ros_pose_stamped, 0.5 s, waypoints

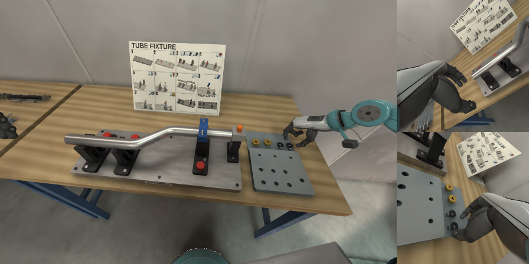R 440 -422 895, 0 0 -100, 83 56 0, 18, tips 15 23 125, 15 70 125, 6 43 74. L 399 362 1097, 0 0 -100, -98 17 0, 50, tips 15 -14 125, 24 -80 126, 7 -79 125. Base. Camera 154 -13 1338, 66 -11 -75, -17 -99 0
right_pose: {position: {x: 0.4401, y: -0.4215, z: 0.8953}, orientation: {x: 0.468, y: 0.884, z: 0.001, w: 0.000}}
right_gripper: {position: 0.0183}
right_thumb: {thumb_x: 0.0153, thumb_y: 0.0233, thumb_z: 0.1246}
right_index: {index_x: 0.0154, index_y: 0.0698, index_z: 0.1250}
right_middle: {middle_x: 0.0062, middle_y: 0.0434, middle_z: 0.0741}
left_pose: {position: {x: 0.3989, y: 0.3616, z: 1.0969}, orientation: {x: -0.643, y: 0.766, z: 0.000, w: 0.002}}
left_gripper: {position: 0.0501}
left_thumb: {thumb_x: 0.0152, thumb_y: -0.0141, thumb_z: 0.1246}
left_index: {index_x: 0.0236, index_y: -0.0796, index_z: 0.1259}
left_middle: {middle_x: 0.0066, middle_y: -0.0790, middle_z: 0.1254}
base: {forward: 0.0000, left: 0.0000, turn_left: 0.000}

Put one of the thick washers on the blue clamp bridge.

right_pose: {position: {x: 0.4404, y: -0.4225, z: 0.8739}, orientation: {x: 0.468, y: 0.884, z: 0.001, w: 0.000}}
right_gripper: {position: 0.0000}
right_thumb: {thumb_x: 0.0155, thumb_y: 0.0338, thumb_z: 0.1247}
right_index: {index_x: 0.0155, index_y: 0.0603, index_z: 0.1258}
right_middle: {middle_x: 0.0061, middle_y: 0.0434, middle_z: 0.0742}
left_pose: {position: {x: 0.3989, y: 0.3615, z: 1.0969}, orientation: {x: -0.643, y: 0.766, z: 0.000, w: 0.002}}
left_gripper: {position: 0.0504}
left_thumb: {thumb_x: 0.0153, thumb_y: -0.0143, thumb_z: 0.1246}
left_index: {index_x: 0.0236, index_y: -0.0798, index_z: 0.1259}
left_middle: {middle_x: 0.0065, middle_y: -0.0791, middle_z: 0.1254}
base: {forward: 0.0000, left: 0.0001, turn_left: 0.000}
